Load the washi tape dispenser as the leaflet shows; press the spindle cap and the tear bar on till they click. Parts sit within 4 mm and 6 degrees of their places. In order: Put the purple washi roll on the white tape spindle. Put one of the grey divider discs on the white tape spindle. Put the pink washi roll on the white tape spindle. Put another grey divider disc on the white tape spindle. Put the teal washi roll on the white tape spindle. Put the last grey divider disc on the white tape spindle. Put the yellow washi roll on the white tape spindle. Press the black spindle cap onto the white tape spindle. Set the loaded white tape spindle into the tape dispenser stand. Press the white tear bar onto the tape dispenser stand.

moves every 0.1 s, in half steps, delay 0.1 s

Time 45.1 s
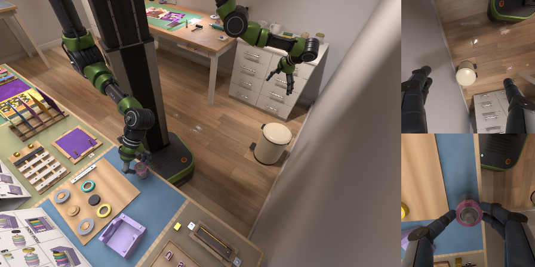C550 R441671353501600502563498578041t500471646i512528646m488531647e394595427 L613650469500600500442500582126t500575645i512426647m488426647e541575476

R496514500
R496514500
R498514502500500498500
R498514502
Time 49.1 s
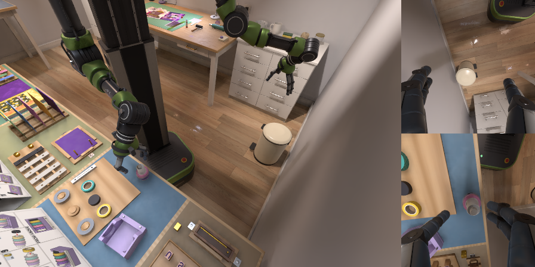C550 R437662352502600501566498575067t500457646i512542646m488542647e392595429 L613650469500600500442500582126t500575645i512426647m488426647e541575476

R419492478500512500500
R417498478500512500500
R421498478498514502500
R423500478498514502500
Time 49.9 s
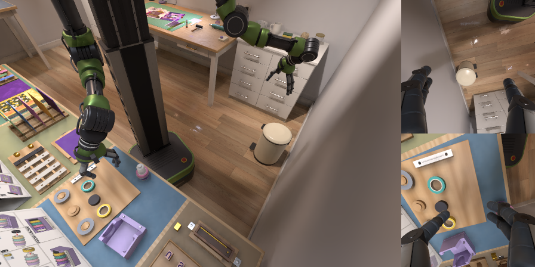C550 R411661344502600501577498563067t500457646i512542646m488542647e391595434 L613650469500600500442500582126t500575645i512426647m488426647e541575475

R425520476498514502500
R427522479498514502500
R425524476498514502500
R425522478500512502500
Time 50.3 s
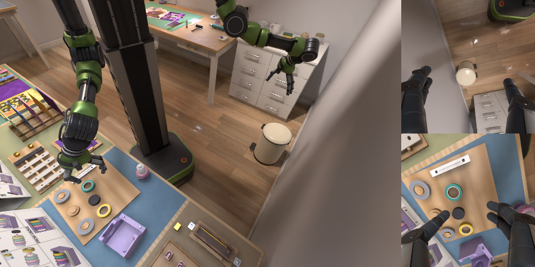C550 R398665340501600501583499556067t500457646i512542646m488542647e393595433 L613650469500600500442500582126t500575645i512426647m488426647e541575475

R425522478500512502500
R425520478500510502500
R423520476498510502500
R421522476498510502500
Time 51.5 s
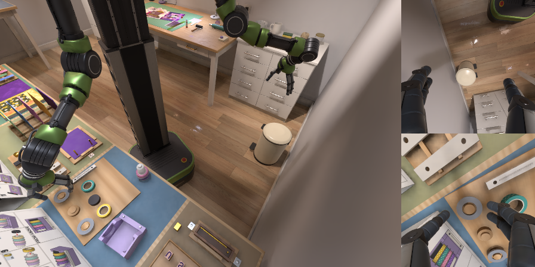C550 R365680329500600500589500546067t500457646i512542646m488542647e393595418 L613650469500600500442500582126t500575645i512426647m488426647e541575476

R500526502
R498518502
R498512500
R498508500
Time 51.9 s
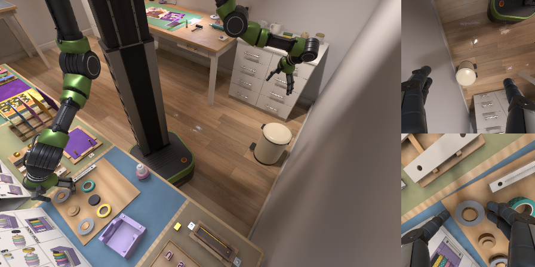C550 R365685329500600500589500546067t500457646i512542646m488542647e393594416 L613650469500600500442500582126t500575645i512426647m488426647e541575476

hold
hold
hold
R500496500
hold
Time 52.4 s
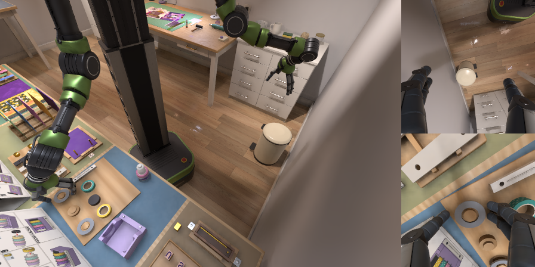C550 R365686329500600500589500546067t500457646i512542646m488542647e393594415 L613650469500600500442500582126t500575645i512426647m488426647e541575476

R502496502
R500498502
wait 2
Rt500508500i500492500m500492500
Rt500512500i500488500m500488500
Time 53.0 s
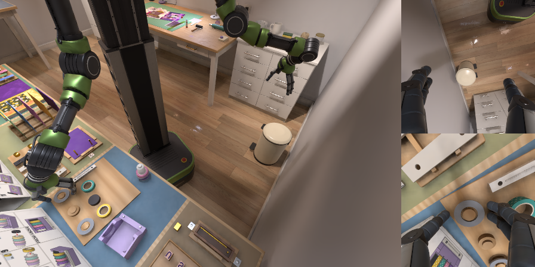C550 R366685329500600500589500546067t500457646i512542646m488542647e393594415 L613650469500600500442500582126t500575645i512426647m488426647e541575476

Rt500512500i500488500m500488500
Rt500504500i500497500m500497500
Rt500503499i500499500m500498499
Rt500507498i500497499m500495499
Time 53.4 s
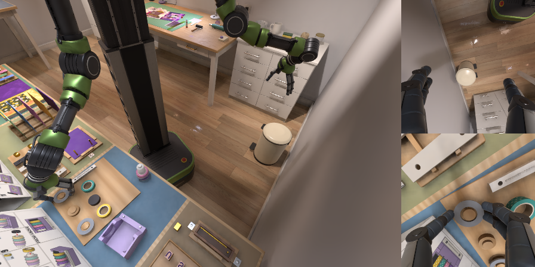C550 R366685329500600500589500546050t500466646i512532647m488534647e393594415 L613650469500600500442500582126t500575645i512426647m488426647e541575476

Rt500508498i500495499m500493499
Rt500509498i500493499m500491499
hold
hold
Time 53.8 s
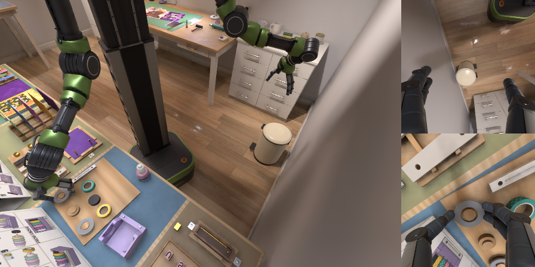C550 R366685329500600500589500546048t500468645i512532647m488534647e393594415 L613650469500600500442500582126t500575645i512426647m488426647e541575476

R498492502i500494499
R500484502
R500472502
R504460502
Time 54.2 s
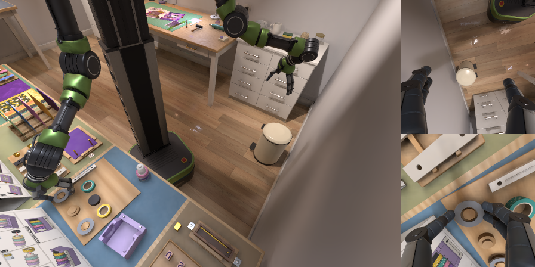C550 R366684329500600500589500546048t500468645i512532647m488534647e393595416 L613650469500600500442500582126t500575645i512426647m488426647e541575476

R516450507
R532446511500498500500
R547454516500494500500
R561466521500492500500
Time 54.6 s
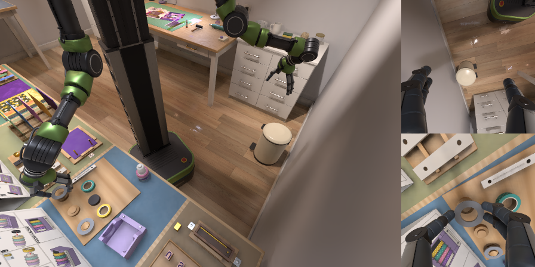C550 R368676330500600500589500546048t500468645i512532647m488534647e394595420 L613650469500600500442500582126t500575645i512426647m488426647e541575476

R569474523500490500500
R573478525500488498500
R573480525500486498500
R573480525502484498500
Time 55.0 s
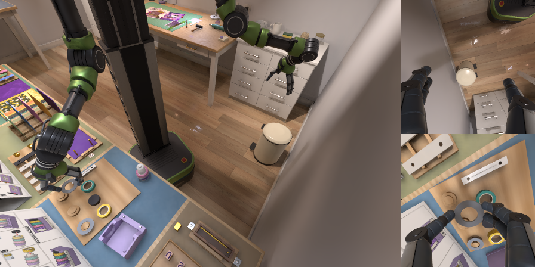C550 R380671334499600500586501551048t500468645i512532647m488534647e394595427 L613650469500600500442500582126t500575645i512426647m488426647e541575475

R573480523502484498500
R571480521500484498500
R571480521500484498500
R571480523500482500500
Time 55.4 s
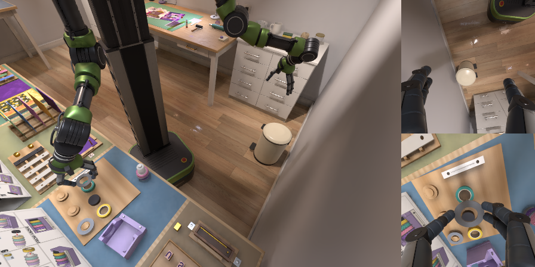C550 R393667338500600500580500559048t500468645i512532647m488534647e393595432 L613650469500600500442500582126t500575645i512426647m488426647e541575475

R571480523500482500500
R569480525500484498500
R569482525500484498500
R571484525502484498500
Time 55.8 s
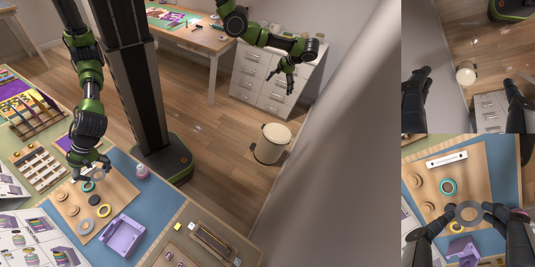C550 R406664342499600500574501568048t500468645i512532647m488534647e391595434 L613650469500600500442500582126t500575645i512426647m488426647e541575475

R573486525502484498500
R573490525500486498500
R573494525500488498500
R571496525500490498500
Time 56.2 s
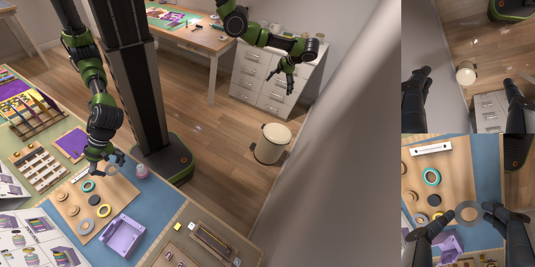C550 R420661346499600500567500574048t500468645i512532647m488534647e390595434 L613650469500600500442500582126t500575645i512426647m488426647e541575475

R571496525500492498500
R567500527
R561502523502496500500
R551508518
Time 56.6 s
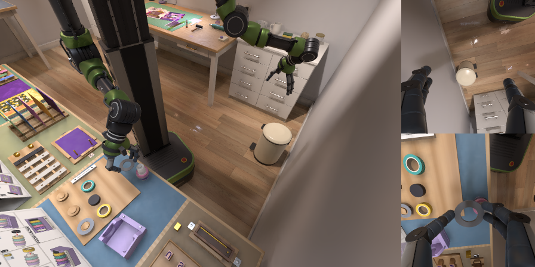C550 R432661351500600499563501578048t500468645i512532647m488534647e390595431 L613650469500600500442500582126t500575645i512426647m488426647e541575475

R537516514
R522524509500500498500
R510524504
R502522502
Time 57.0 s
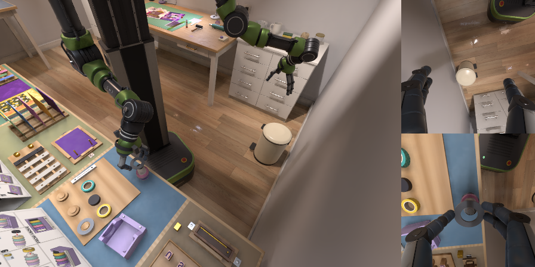C550 R440663353499600500562500578048t500468645i512532647m488534647e392595428 L613650469500600500442500582126t500575645i512426647m488426647e541575476

R498516500
R498510500
R498506500
hold
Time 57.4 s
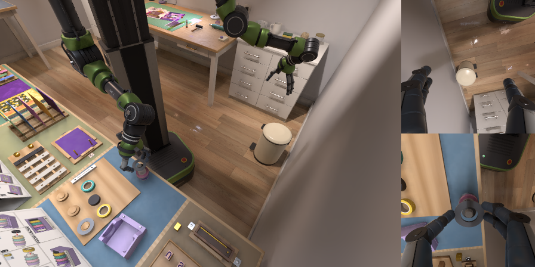C550 R441667353500600500562500578048t500468645i512532647m488534647e393595428 L613650469500600500442500582126t500575645i512426647m488426647e541575476

hold
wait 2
R496500500
R496500500502500498500
R496502500
